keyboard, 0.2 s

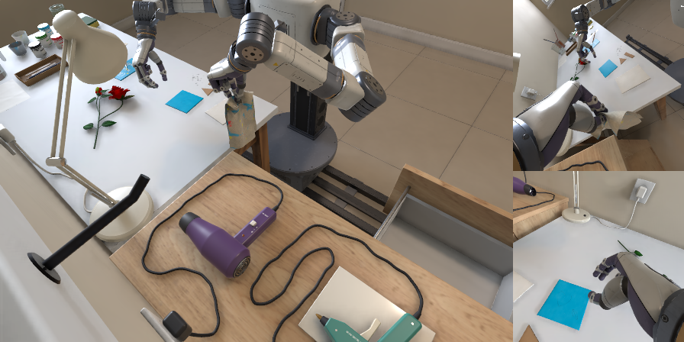R -389 603 909, 34 91 -25, -59 0 -81, 31, tips 15 24 124, 24 69 125, 6 70 125, -10 40 66, -21 39 59. L -97 492 652, -1 100 1, 76 2 -65, 0, tips 14 -36 124, 25 -47 125, 7 -50 125, -10 -43 56, -22 -42 51. Base. Camera 1445, -6 78 63, 100 8 0

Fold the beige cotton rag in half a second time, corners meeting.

-
